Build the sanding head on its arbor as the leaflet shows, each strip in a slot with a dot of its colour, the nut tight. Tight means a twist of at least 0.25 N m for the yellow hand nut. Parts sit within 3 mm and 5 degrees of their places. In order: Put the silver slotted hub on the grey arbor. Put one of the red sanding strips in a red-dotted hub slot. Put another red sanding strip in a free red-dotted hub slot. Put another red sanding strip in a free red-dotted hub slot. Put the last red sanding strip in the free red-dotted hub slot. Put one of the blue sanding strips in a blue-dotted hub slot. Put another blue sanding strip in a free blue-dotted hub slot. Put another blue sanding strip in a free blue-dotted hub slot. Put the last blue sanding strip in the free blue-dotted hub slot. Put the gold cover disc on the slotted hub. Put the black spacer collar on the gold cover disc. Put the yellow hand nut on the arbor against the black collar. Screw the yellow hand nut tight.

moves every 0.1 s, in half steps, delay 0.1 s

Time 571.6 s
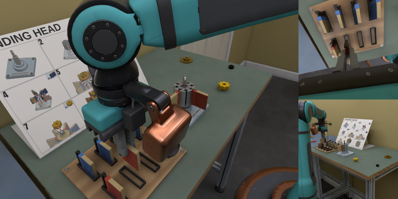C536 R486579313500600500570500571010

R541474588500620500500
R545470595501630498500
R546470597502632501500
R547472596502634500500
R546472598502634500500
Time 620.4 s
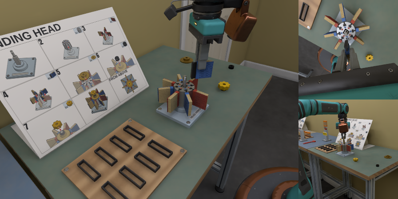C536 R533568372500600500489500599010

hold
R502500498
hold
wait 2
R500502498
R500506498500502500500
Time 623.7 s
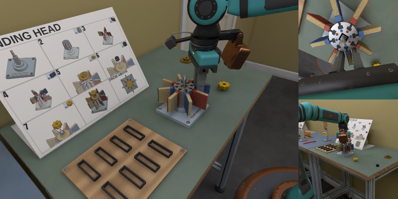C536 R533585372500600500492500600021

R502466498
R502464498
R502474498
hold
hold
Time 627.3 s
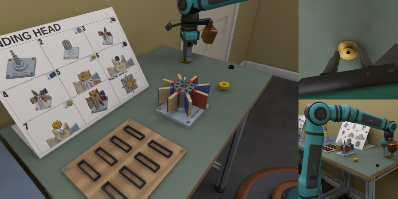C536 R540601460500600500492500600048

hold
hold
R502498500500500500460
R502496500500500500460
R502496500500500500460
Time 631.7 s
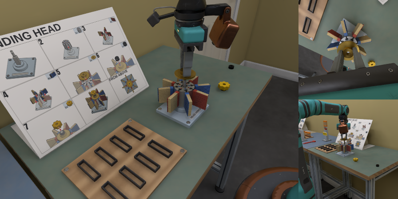C536 R523570371500600500492500600025

R502508500
R502508500
R502506500
R502504498
hold
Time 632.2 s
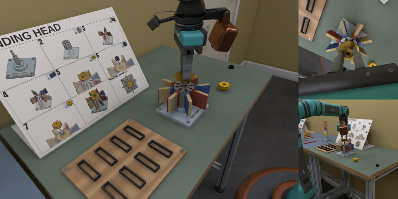C536 R523572371500600500492500600025

hold
hold
R504502500
R504508500
R504512500
R502512498
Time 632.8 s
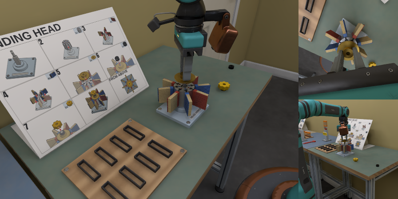C536 R523573371500600500492500600025

R502508498
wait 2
R500504498
hold
R498502496
R498504496
R500504498
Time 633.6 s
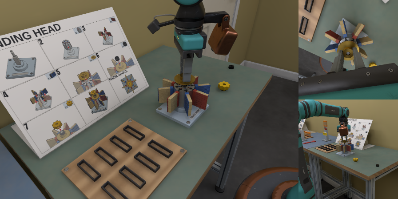C536 R523574371500600500492500600025

R502502498
hold
hold
R502498500
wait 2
R502510498
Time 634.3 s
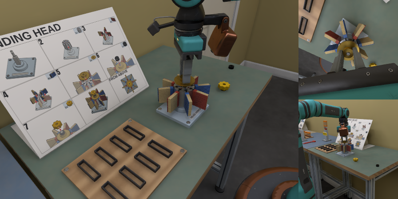C536 R523575371500600500492500600025

R502520498
R502526498
R502522500
R502514498
hold
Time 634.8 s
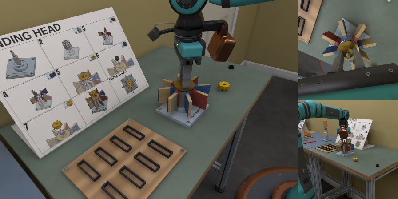C536 R523579371500600500492500600025

hold
R502500498500500500517
hold
hold
R502500500
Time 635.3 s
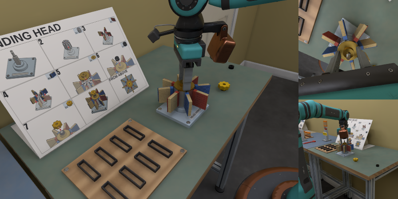C536 R523580371500600500492500600042

R502496500
R502478500
R504456502
R517436515
R534434533
R557458561
R578490582
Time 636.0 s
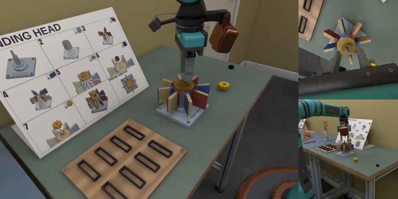C536 R524572373500600500492500600042

R593518598
R600534602
R604540605
R606542607502500500500
R606544609
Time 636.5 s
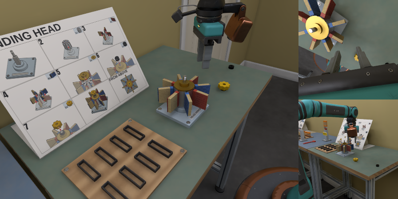C536 R539573389500600499492501600042

R604546609
R602546608
R602546606
R602544608
R600544606
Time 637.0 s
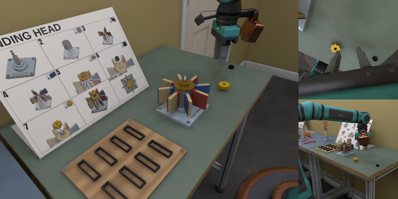C536 R561583413499600499492501600042

R596546604
R589548595
R572548574
R552544552
R530532528
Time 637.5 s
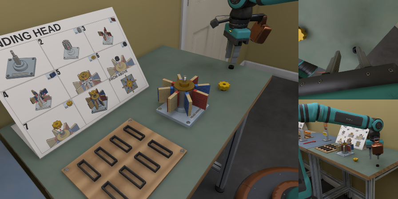C536 R580593433499600499492501600042

R515516513
hold
hold
hold
hold
hold
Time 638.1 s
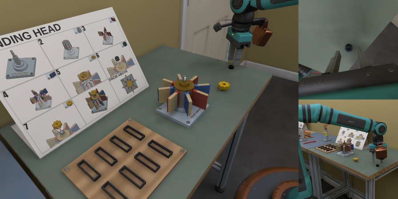C536 R583597437500600500492500600042

R500500498
R498500498
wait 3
R502510500
R502522500
R502532502
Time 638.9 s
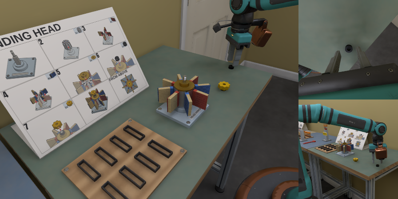C536 R583597437500600500492500600042

R502532500
hold
R502510498
hold
hold
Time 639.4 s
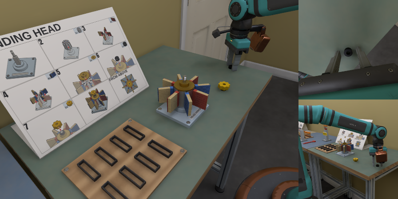C536 R583603437500600500492500600042

hold
R500498498500500500460
R500498498500500500460
R500498498500500500468
hold
R500486500
R500464500
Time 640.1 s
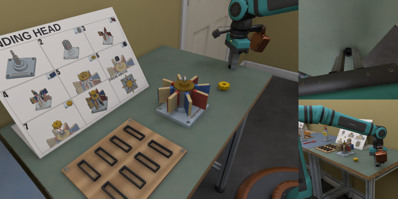C536 R583603437500600500492500600021

R500442500
R500426498
R500432498
R500454498
hold
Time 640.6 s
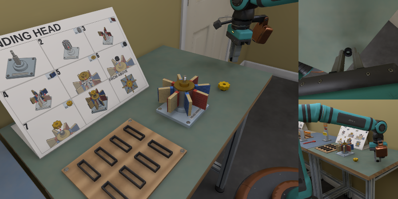C536 R583594437500600500492500600021

hold
hold
R487492485
R473486466
R449476438
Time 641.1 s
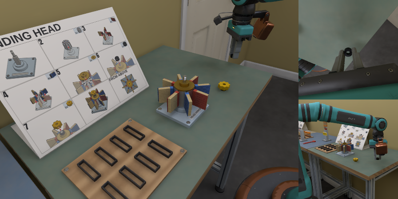C536 R582590437500600500492500600021

R428468416
R414462401
R404460392
R402458390
R401458388
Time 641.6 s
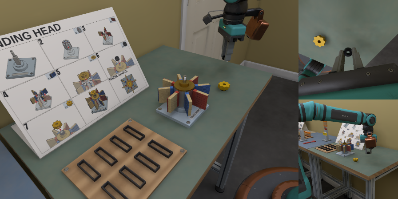C536 R567584419501600501492499600021

R401458388
R400458388
R402458388
R403460388
R403460388
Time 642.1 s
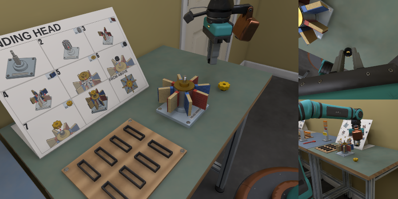C536 R549577400501600501492499600021

R403462388
R404464392
R410472399
R426488420
R448506442
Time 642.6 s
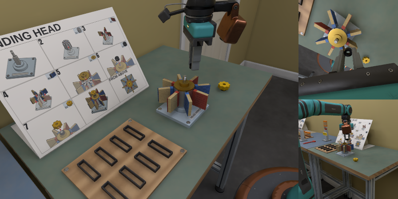C536 R528569376501600501492499600021

R472510468
R489508485
hold
R500498498
hold
hold
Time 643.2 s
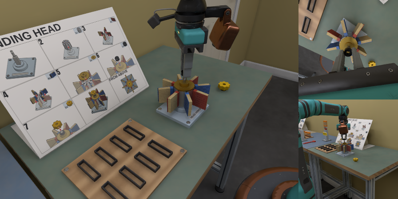C536 R523571371500600500492500600021

R502500500
R502504500
R502508500
R502508500
R502508500
R502506500
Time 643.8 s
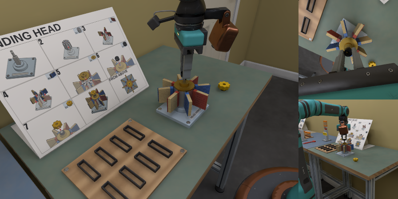C536 R523572371500600500492500600021

hold
hold
hold
R502504498
R502510498
R502514500
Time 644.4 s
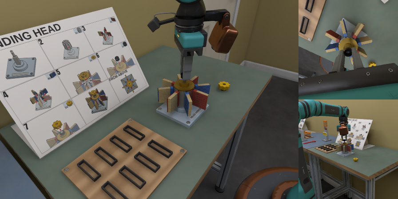C536 R523573371500600500492500600021

R502514500
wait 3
R502504498
R504502498
R504502496
hold
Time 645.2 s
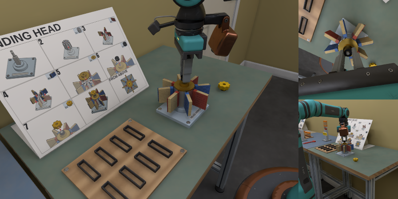C536 R523575371500600500492500600021

R504504498
R502502500
hold
hold
hold
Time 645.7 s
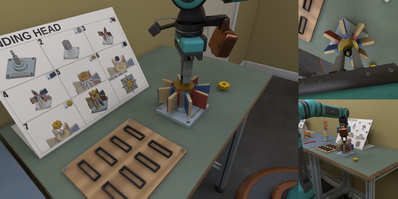C536 R523576371500600500492500600021

hold
hold
hold
R504496500
hold
hold
R504502498
R504506498
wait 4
